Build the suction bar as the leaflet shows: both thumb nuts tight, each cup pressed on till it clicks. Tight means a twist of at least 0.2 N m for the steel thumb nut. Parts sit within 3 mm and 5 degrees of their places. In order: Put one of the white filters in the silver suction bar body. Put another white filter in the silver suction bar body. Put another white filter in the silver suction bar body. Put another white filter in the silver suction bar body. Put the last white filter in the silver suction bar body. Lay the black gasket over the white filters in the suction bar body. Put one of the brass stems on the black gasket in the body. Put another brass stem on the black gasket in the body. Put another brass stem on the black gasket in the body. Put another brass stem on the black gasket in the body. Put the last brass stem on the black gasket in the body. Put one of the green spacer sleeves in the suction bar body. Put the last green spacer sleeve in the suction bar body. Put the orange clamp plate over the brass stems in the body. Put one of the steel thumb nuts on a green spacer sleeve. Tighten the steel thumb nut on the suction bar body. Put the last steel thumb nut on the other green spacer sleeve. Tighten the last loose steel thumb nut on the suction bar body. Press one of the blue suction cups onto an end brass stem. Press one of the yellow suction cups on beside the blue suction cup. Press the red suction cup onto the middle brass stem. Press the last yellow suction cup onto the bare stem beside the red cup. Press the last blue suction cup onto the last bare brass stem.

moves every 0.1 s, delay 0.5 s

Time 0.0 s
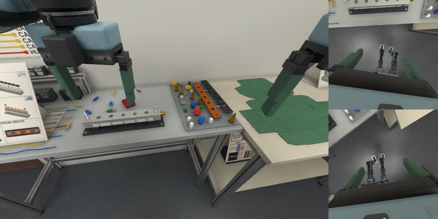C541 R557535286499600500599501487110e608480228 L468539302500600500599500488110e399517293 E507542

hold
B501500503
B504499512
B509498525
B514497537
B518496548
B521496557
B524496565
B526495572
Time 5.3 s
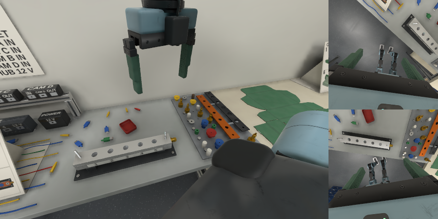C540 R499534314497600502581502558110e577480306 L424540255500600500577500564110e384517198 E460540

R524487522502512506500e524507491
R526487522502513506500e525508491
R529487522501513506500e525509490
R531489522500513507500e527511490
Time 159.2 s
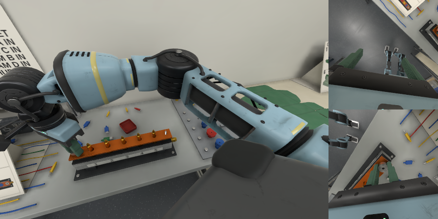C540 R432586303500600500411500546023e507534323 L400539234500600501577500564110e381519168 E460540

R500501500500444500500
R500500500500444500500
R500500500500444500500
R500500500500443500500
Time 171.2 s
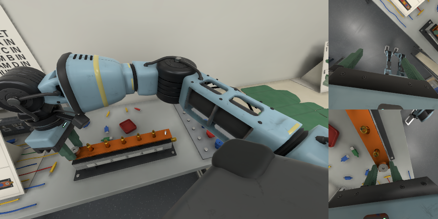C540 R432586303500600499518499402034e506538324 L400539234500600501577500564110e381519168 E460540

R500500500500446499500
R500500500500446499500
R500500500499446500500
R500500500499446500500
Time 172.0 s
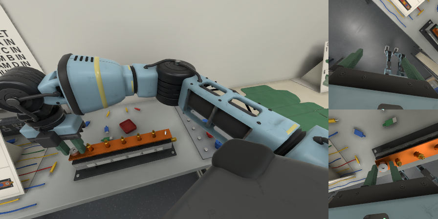C540 R432586303500600500597500522034e506539324 L400539234500600501577500564110e381519168 E460540

R500500500500454499479
R500500500500491499500
R500500500500531500500e500496500
R500500500501551501500
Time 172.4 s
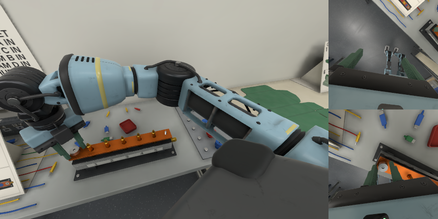C540 R432586303500600499543501590034e506540324 L400539234500600501577500564110e381519168 E460540

R500500500501556500500
R500500500500556500500
R500500500500556500500
R500500500500556500500
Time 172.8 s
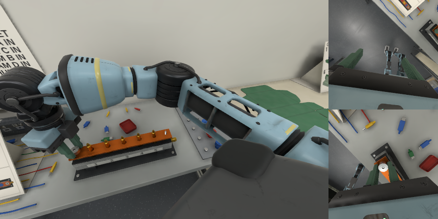C540 R432586303501600499518501598025e506540324 L400539234500600501577500564110e381519168 E460540

R500500500500555500500
R500500500501555500500
R500500501501556500500
R501500501501556500500e500496500
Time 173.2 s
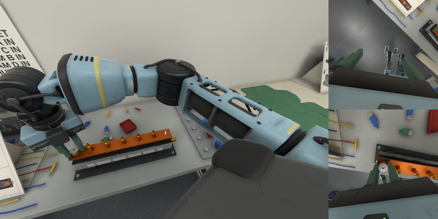C540 R432586302500600499584500554025e506539324 L400539234500600501577500564110e381519168 E460540

R501500501500555500500
R501500500500556500500
R501500500501555500500
R501500500501555500500
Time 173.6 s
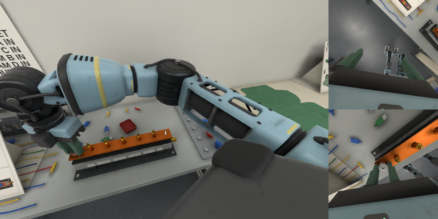C540 R432586302500600499597500476025e506539324 L400539234500600501577500564110e381519168 E460540

R501500500501555500500
R501500500501555500500e502493500
R501500500501556500500
R501500500500555500500
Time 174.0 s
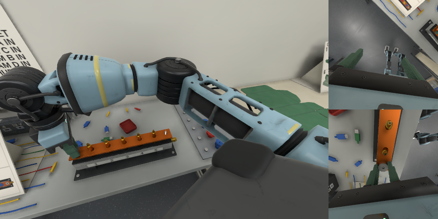C540 R432586302500600499539499408025e506538324 L400539234500600501577500564110e381519168 E460540

R501500500500556500500
R501499500500555500500
R501499500500552500500
R501499500500533500500
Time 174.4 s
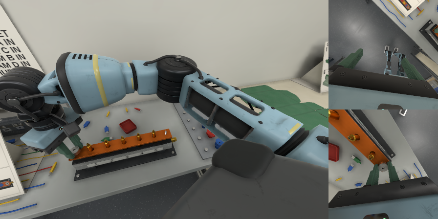C540 R432586303499600500469500405025e507537324 L400539234500600501577500564110e381519168 E460540

hold
hold
hold
R501500501501523500500
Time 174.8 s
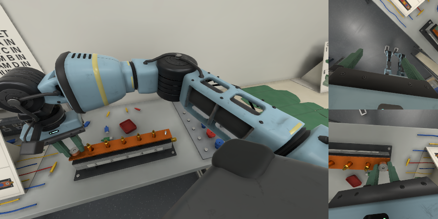C540 R432586303500600500406499465025e507535324 L400539234500600500577500564110e381519168 E460540

R501500501501541500500
R501500500500531499500
hold
hold
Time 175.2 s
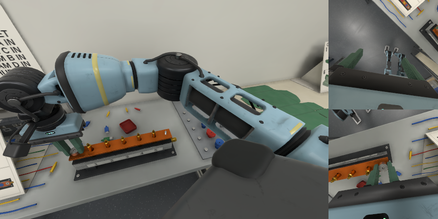C540 R432586303499600500403499476024e507535324 L400539234500600501577500564110e381519168 E460540

hold
R501500500500509500500
R501500500500516500500
R501500501500513500500
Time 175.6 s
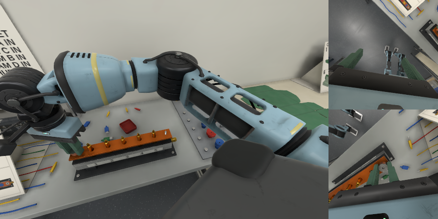C540 R432586303500600500401500514024e507535324 L400539234500600501577500564110e381519168 E460540

hold
hold
R501500500500501499515
R501500500500501499509
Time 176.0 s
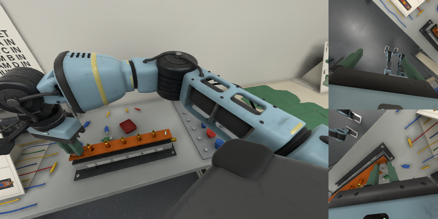C540 R432586303500600500403500525023e507535323 L400539234500600501577500564110e381519168 E460540

R501500500500501500500
R500500500
R499497500
R499484500
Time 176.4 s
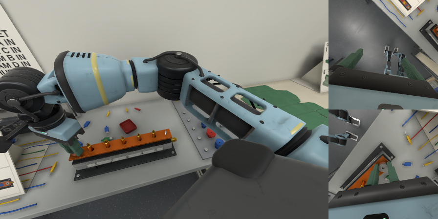C540 R432586303500600500404500529024e507535324 L400539234500600501577500564110e381519168 E460540

R501470501500499500500
R506470505500492500500
R511479511499485500500
R515488516498481500500
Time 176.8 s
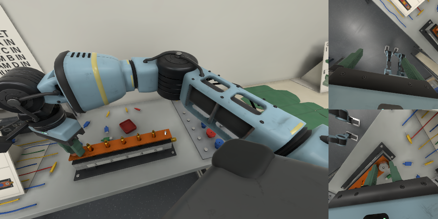C540 R432586303500600500405500530033e507535324 L400539234500600501577500564110e381519168 E460540

R518493518498480500500
R519497518499480500500
R519499518499481499500
R519500519499481499500
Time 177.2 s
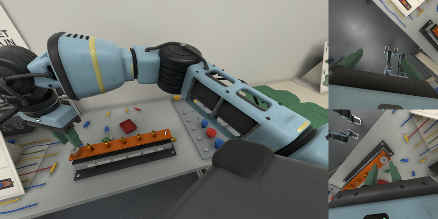C540 R435575305500600500402500519033e509529324 L400539234500600501577499564110e381519168 E460540

R519500519499481499500
R519500519499480499500
R519500519499480499500
R519501519498481500500
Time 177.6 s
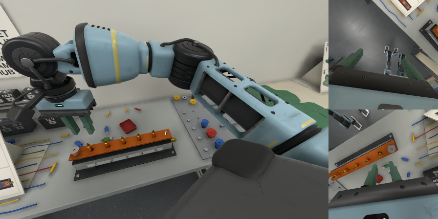C540 R442573312500600498400500493033e515530328 L400539234500600501577499564110e381519168 E460540

R520501519498481499500
R520501519499481499500
R519501519499481499500
R519501519499480499500
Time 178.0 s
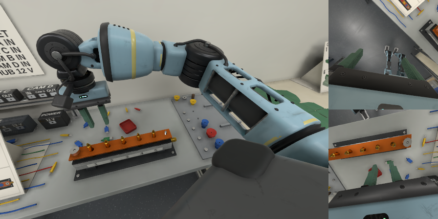C540 R450573320502600497406501465033e523531333 L400539234500600501577499564110e381519168 E460540

R519500519499480499500
R520500519499481499500e516497504
R520500519499481499500e517493503 Le500500500
R519500519500480499500e517492503
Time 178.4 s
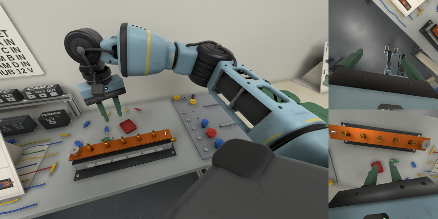C540 R459573329504600495422500437033e533533337 L400539234500600501577499564110e381519168 E460540

R519501519500480499500e517495501
R519500519500481499500
R520501519499481498500
R519500520499480498500
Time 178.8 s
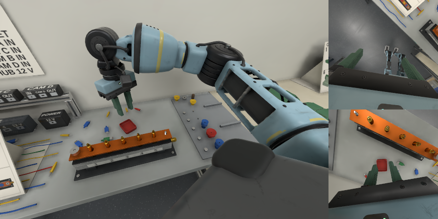C540 R467574336506600495441500419033e538534338 L400540234500600501577499564110e381519168 E460540

R520501520500480498500e514497501
R520501520500481499500e517492500
R519500520500481499500e515494500
R519501519500481499500
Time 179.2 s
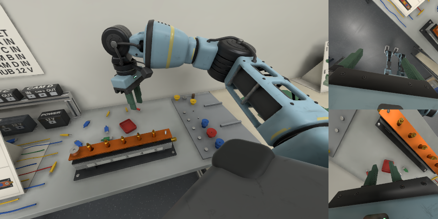C540 R475573344509600497467500406033e545531339 L400539234500600501577500564110e381519168 E460540

R519500519500480498500
R519500520500480498500
R519500520500480499500
R519501520500481499500
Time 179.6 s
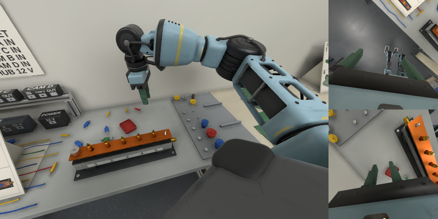C540 R483574353511599500495500400033e552530340 L400539234500600501577500564110e381519168 E460540

R519500520501481499500
R519501520501481499500
R519500520501480499500
R519501520501480498500
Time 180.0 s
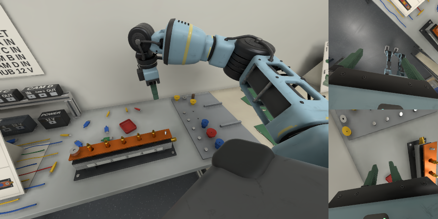C540 R493574362513599504528500404033e559531340 L400539234500600501577499564110e381519168 E460540

R519500520501481499500
R518501519500481499500
R518501520501480499500
R518501520501480499500
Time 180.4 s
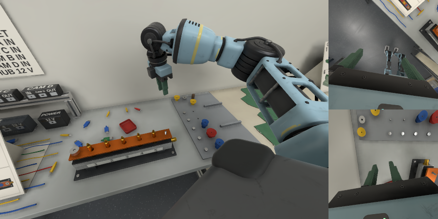C540 R500574370512599508551501414033e564532340 L400539234500600501577499564110e381519168 E460540

R519501520501481499500e514499497
R519502519501481499500
R518503519501480499500
R518505519501480499500
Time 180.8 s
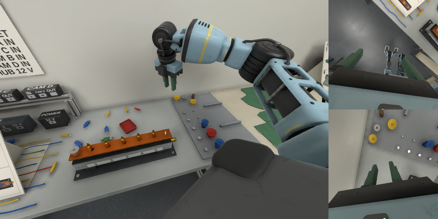C540 R508574378511599513574501432033e570533339 L400539234500600501577500564110e381519168 E460540

R517506519501481500500
R516509518501481500500
R516512518501481500500
R515515516501480500500
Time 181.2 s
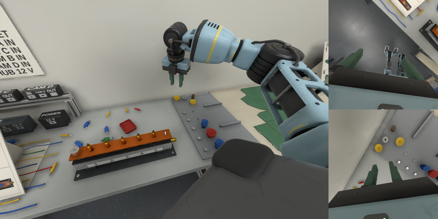C540 R516575387508598517590501457033e576533338 L400540234500600501577499564110e381519168 E460540

R513519514501481500500
R510526511501484500500
R508531508501488500500
R505531505501494500500
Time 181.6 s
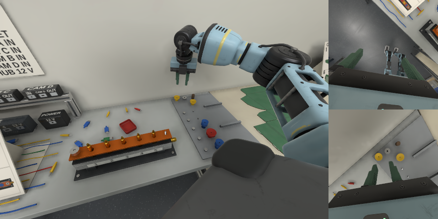C540 R523579395503598520599501484033e581535337 L400540234500600501577500564110e381519168 E460540

R502526502
R500516500
R500508499500500500500
hold
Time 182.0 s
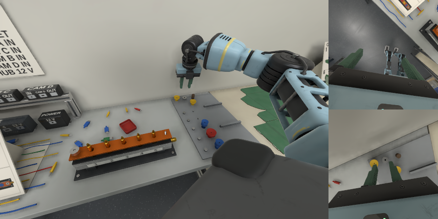C540 R528588400497598521600501510033e585539336 L400540234500600501577500564110e381519168 E460540

R500501500
hold
hold
hold
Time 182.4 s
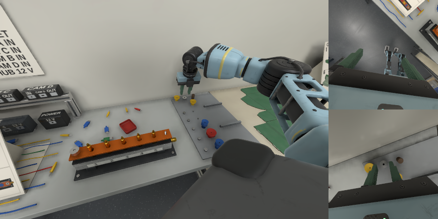C540 R529597401496597522599501513033e586543336 L400540234500600501577500564110e381519168 E460540

R500508500
R499517500500499501500
R500519500
R500515500500500500500
R500509500
R500505500
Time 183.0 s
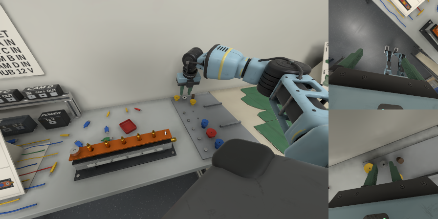C540 R529598401496597522599501513033e586544336 L400540234500600501577500564110e381519168 E460540

hold
hold
R500500500500500500480
hold
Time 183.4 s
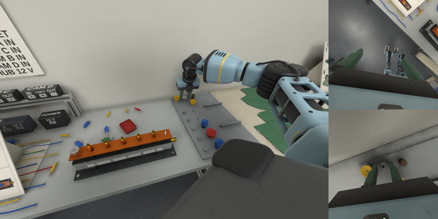C540 R529605401496597522599501514033e586546336 L400540234500600501577500564110e381519168 E460540

hold
hold
hold
hold
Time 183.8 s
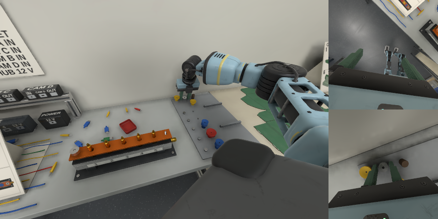C540 R529606401496597522599501514032e586546336 L400540234500600501577500564110e381519168 E460540

R500486500
R500472500
R500458500
R499451499
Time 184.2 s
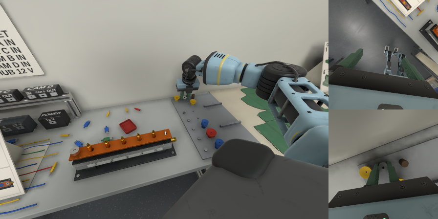C540 R529606401496597522599501514024e586546336 L400540234500600501577500564110e381519168 E460540

R497451492500503500500
R493457482500506500500
R489470468499508500500e505488497 Le500501500
R485483457499509500500
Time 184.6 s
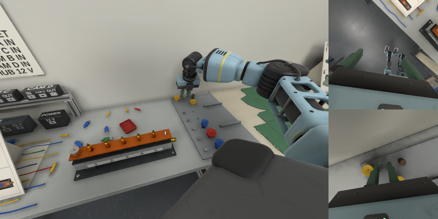C540 R529598401496597522599501514023e587543335 L400540234500600500577500564110e381519168 E460540

R483492451499510499500
R482495449499510500500
R481496449499510500500
R482496449499510500500
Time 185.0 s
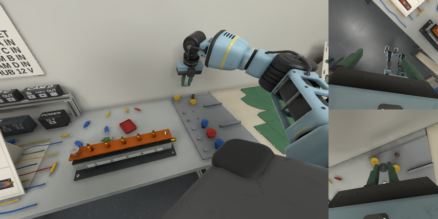C540 R527581398496597522600501510023e587539335 L400540234500600500577500564110e381519168 E460540

R482496449499510500500e492492502
R482497449499510500500
R481497448499510500500
R481497448499510500500
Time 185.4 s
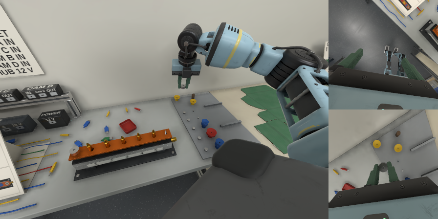C540 R520575375500598522600501494023e589536334 L400539234500600501577500564110e381519168 E460540

R481497449499510500500
R482498449499510500500
R483502451499509500500e471490505
R484508456499507500500e472491504
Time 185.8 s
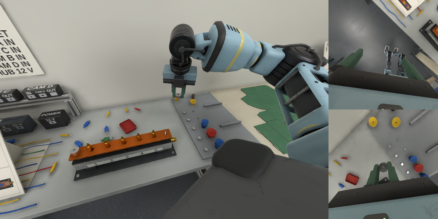C540 R512573354504598521598501479023e585533335 L400539234500600501577500564110e381519168 E460540

R489515471
R495519487
R499515497
R500509499
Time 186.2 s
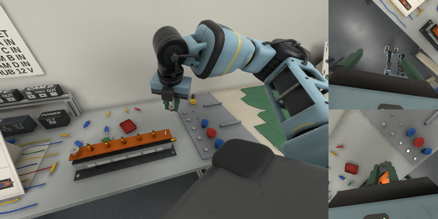C540 R506572335507598520594500467023e577531337 L400539234500600500577500564110e381519168 E460540

hold
R500501500
R500501500
hold
